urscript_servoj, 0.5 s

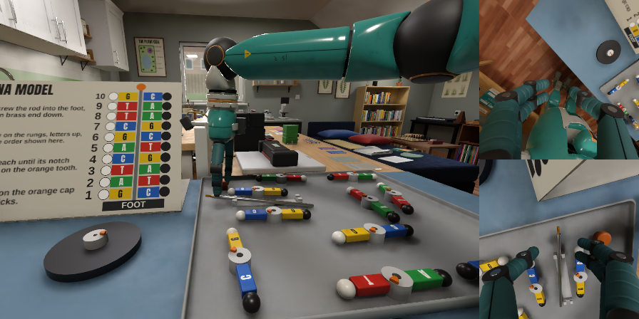R joints 87 47 -61 74 -99 89 -108, 589 -170 59, 3 4 -100, 89 -46 1, 58, tips 0 -40 146, 12 36 147, -12 32 147. L joints 116 84 -58 114 -57 111 2, 364 248 346, -1 0 -100, 45 -89 0, 30, tips 0 24 146, 12 -23 147, -12 -23 147. Torso joints 447. Base. Head -24 15. Camera 191 -38 217, 88 -39 -26, -40 -91 0
servoj([1.5268, 0.8176, -1.0707, 1.2987, -1.7232, 1.5545, -1.8872]) # right
rq_move(139) # right
set_thumb([0.000, -0.040, 0.146]) # right
set_index([0.012, 0.036, 0.147]) # right
set_middle([-0.012, 0.032, 0.147]) # right
servoj([2.0324, 1.4697, -1.0136, 1.9892, -0.9976, 1.9308, 0.0278]) # left
rq_move(195) # left
set_thumb([0.000, 0.024, 0.146]) # left
set_index([0.012, -0.023, 0.147]) # left
set_middle([-0.012, -0.023, 0.147]) # left
set_torso([0.447])
set_base([0.000, 0.000, 0.0000])
set_head([-0.4158, 0.2623])

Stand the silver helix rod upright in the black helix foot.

rq_move(176) # right
set_thumb([0.000, -0.031, 0.146]) # right
set_index([0.012, 0.026, 0.147]) # right
set_middle([-0.012, 0.022, 0.147]) # right
rq_move(193) # left
set_index([0.012, -0.023, 0.146]) # left
set_middle([-0.012, -0.023, 0.146]) # left
set_base([0.000, 0.000, -0.0001])
